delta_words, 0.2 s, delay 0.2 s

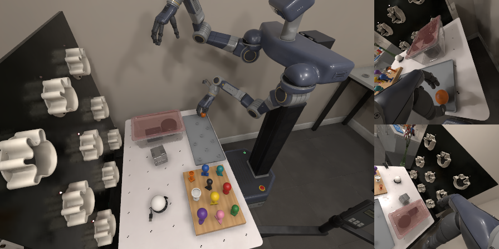R -101 311 898, 0 100 0, -75 0 -66, 96, tips 15 -12 123, 21 106 124, 4 106 125, -13 107 122, -28 104 102. L 87 829 957, 0 100 0, 77 0 64, 49, tips 15 -16 124, 24 -79 125, 7 -79 125, -10 -40 65, -21 -39 59. Base. Camera 881, -2 70 71, 100 3 0

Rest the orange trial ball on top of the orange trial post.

R right 0t500500500 L down 20 near 1 open 4t500502500i500499501m500499500r500500501l500500500 B500500500
